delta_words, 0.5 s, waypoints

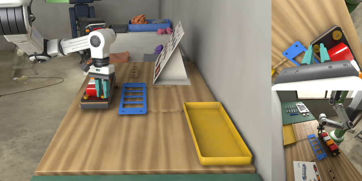R -146 457 1210, 0 100 -1, -89 0 46, 24. Base. Camera 533, -1 35 94, 100 3 0

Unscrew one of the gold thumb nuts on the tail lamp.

R right 1 down 1 away 1 ccw 50 open 15 B500500500
